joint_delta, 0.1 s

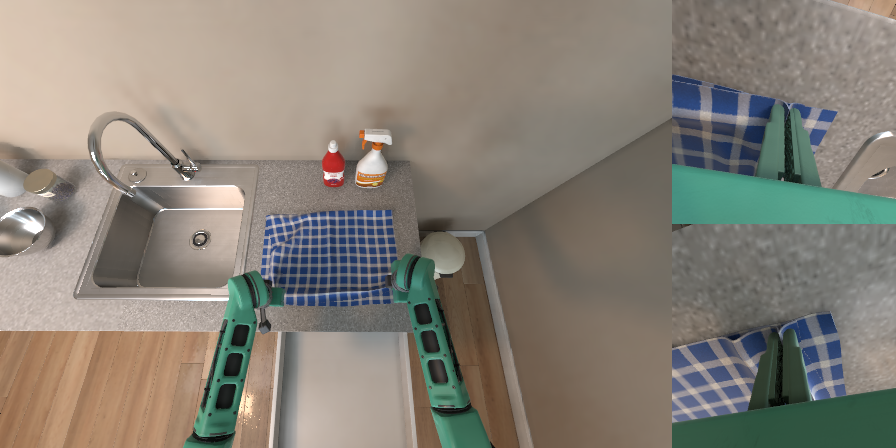R joints -8 -21 22 87 146 107 64, 356 -187 157, 0 0 -100, -100 1 0, 2. L joints -6 -23 12 100 146 108 150, 316 200 157, 0 0 -100, 4 100 0, 4. Torso joints 606. Base. Head 0 69. Camera 256 0 973, 36 0 -93, 0 -100 0

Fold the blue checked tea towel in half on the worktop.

R499489501511500499502517 L507501502498497508491516 B500500500
